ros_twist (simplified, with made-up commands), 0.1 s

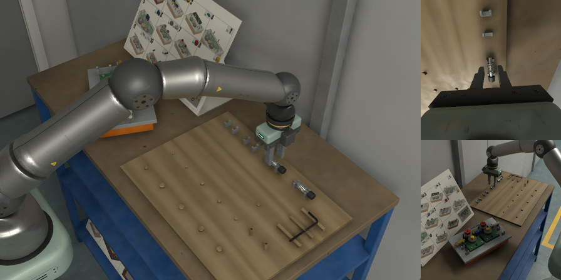R 660 -192 49, 0 0 -100, 100 1 0, 30. Base. Camera -40 -836 1040, 43 56 -71, 80 -61 0

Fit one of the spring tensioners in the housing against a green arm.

twist: {linear: {x: -0.002, y: 0.003, z: -0.062}, angular: {x: 0.00, y: 0.00, z: 0.00}}
gripper: {position: 0.030}
cmd_vel: {linear: {x: 0.000, y: 0.000}, angular: {z: 0.00}}
